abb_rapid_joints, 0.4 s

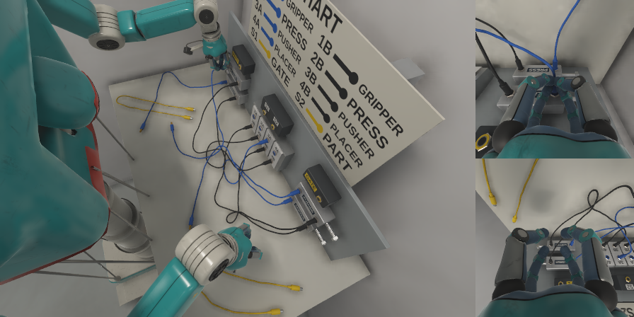R joints -10 22 -16 132 10 -91 -22, 333 -280 161, 44 1 -90, 63 71 31, 30, tips 0 -22 123, 22 0 123, 0 22 123, -22 0 123. L joints 26 24 -12 87 26 -95 -28, 506 314 151, 20 -1 -98, -68 72 -15, 6, tips 0 6 121, 8 0 122, 0 -13 124, -13 0 124. Torso joints 682. Base. Camera 237 -331 764, 26 40 -88, 91 -40 9
T_ROB_R: MoveAbsJ [-10.0,22.4,-16.0,132.0,9.6,-90.6,-21.6], vmax, fine, tool0;
T_ROB_R: g_MoveTo 30.1;
T_ROB_R: Set_thumb [0.0,-21.5,122.7];
T_ROB_R: Set_index [21.6,0.0,122.9];
T_ROB_R: Set_middle [0.0,22.0,123.4];
T_ROB_R: Set_ring [-22.3,0.0,122.7];
T_ROB_L: MoveAbsJ [25.7,23.9,-12.1,86.8,26.3,-94.8,-28.5], vmax, fine, tool0;
T_ROB_L: g_MoveTo 5.8;
T_ROB_L: Set_thumb [0.0,6.0,121.2];
T_ROB_L: Set_index [7.6,0.0,121.9];
T_ROB_L: Set_middle [0.0,-13.2,123.8];
T_ROB_L: Set_ring [-13.1,0.0,124.0];
Set_torso [681.8];
Set_base [0.0,0.0,0.0];

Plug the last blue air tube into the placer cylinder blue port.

T_ROB_R: MoveAbsJ [-9.6,22.3,-16.0,131.5,9.7,-90.7,-21.6], vmax, fine, tool0;
T_ROB_R: g_MoveTo 30.3;
T_ROB_R: Set_thumb [0.0,-21.8,122.5];
T_ROB_R: Set_index [21.7,0.0,122.9];
T_ROB_R: Set_middle [0.0,22.0,123.6];
T_ROB_R: Set_ring [-22.3,0.0,122.6];
T_ROB_L: MoveAbsJ [28.2,23.5,-12.2,82.7,26.3,-93.2,-29.4], vmax, fine, tool0;
T_ROB_L: g_MoveTo 0.0;
T_ROB_L: Set_thumb [0.0,-6.2,113.0];
T_ROB_L: Set_index [-12.2,0.0,107.7];
T_ROB_L: Set_middle [0.0,11.9,107.4];
T_ROB_L: Set_ring [11.6,0.0,107.4];
Set_base [0.1,0.0,0.0];
